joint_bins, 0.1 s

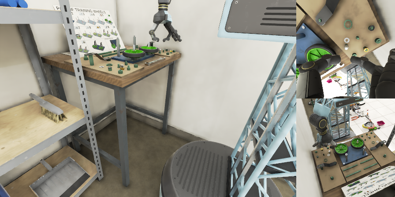R joints 10 44 -34 109 37 43 68, 554 -350 890, -4 7 -100, -71 -71 -2, 25, tips 0 -25 158, 30 125 157, 0 23 160, -30 125 156. Torso joints 529. Base. Camera 146 586 1012, 40 -78 -49, -88 -48 3

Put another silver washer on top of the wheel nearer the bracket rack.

126 130 125 127 131 127 139 43 128 128 128 128 128 128 128 128 128 128 128 128 128 128 128 128
